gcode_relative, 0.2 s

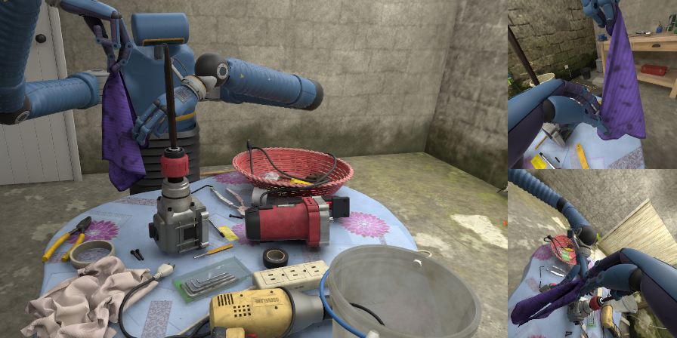R 865 -136 1094, 1 20 -98, 6 98 20, 0, tips 15 33 144, 23 46 143, 6 45 143, -9 36 58. L 865 -82 929, -13 -57 -81, -90 41 -14, 32, tips 15 -18 144, 24 -65 142, 6 -65 142, -9 -32 70. Camera 1753 -86 1203, -88 28 -38, 28 96 4

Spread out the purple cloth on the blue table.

T1 G91 G1 X0.0 Y-0.2 Z0.0 A0.0 B0.0 C0.0 S0.5
T2 G91 G1 X-0.8 Y-1.2 Z-1.3 A0.1 B-0.1 C-0.3 S31.2
T2 M100 (index) -1.0 0.0 0.0
